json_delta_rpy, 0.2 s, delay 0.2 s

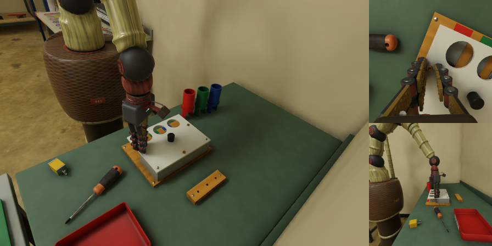R 568 105 85, 0 0 -100, -67 74 0, 15. Base. Camera 1033 9 581, -68 36 -64, 40 91 9

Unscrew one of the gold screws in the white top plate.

{"arm": {"position": {"x": -0.4, "y": -0.7, "z": -0.9}, "rotation": {"roll": 0.0, "pitch": -0.3, "yaw": -1.0}, "grip": 0.06}}
